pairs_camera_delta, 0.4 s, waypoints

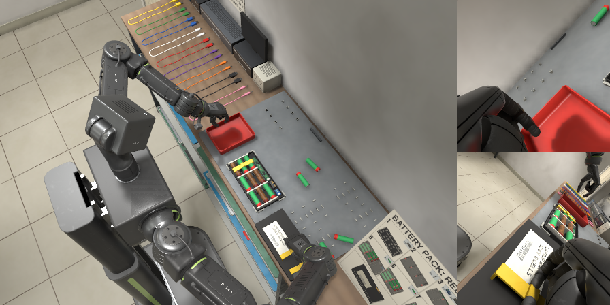R 210 328 1349, 1 45 89, -51 -76 39, 5, tips 15 26 90, 15 49 92, 6 37 53, -9 36 47, -18 35 43. L -29 -114 1563, 16 48 86, -91 41 -6, 12, tips 13 -22 105, 13 -57 106, 6 -37 62, -8 -34 55, -18 -33 50. Base. Camera 1370, -7 -52 -85

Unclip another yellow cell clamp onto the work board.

R: grip=+4 thumb thumb_x=+0 thumb_y=-3 thumb_z=+0 index index_x=+0 index_y=+3 index_z=+0 middle middle_x=+0 middle_y=+0 middle_z=+0 ring ring_x=+0 ring_y=-1 ring_z=+0 little little_x=+0 little_y=+0 little_z=+0 | L: position x=+0 y=+0 z=+0 grip=+1 thumb thumb_x=+0 thumb_y=+0 thumb_z=+0 index index_x=+1 index_y=+0 index_z=+0 ring ring_x=+0 ring_y=-1 ring_z=+0 little little_x=+0 little_y=+0 little_z=+0 | base forward=+0 left=+0 turn_left=+0.0
